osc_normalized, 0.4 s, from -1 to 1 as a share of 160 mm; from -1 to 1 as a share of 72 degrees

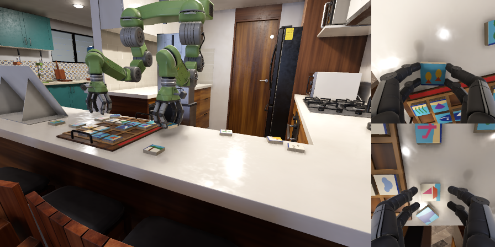R 404 -160 1012, 0 0 -100, 1 -100 0, 60, tips 18 -38 147, 18 38 146, -18 38 147, -18 -37 147. L 441 273 1013, 0 1 -100, 95 -30 0, 47, tips 18 31 146, 18 -32 146, -18 -32 146, -18 31 146. Base. Camera 1120 675 1225, -87 -42 -26, -44 90 2

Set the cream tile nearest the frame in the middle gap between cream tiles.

[0.000, -0.002, 0.000, 0.000, 0.000, 0.000, 0.05, 0.000, 0.000, 0.000, 0.000, 0.000, 0.000, 0.000, 0.000, 0.000, 0.000, 0.000, 0.000, -0.216, -0.576, 0.006, 0.020, 0.015, -0.466, 0.49, 0.000, 0.000, 0.000, 0.000, 0.000, 0.000, 0.000, 0.000, 0.000, 0.000, 0.000, 0.000, 0.000, 0.000, 0.000]
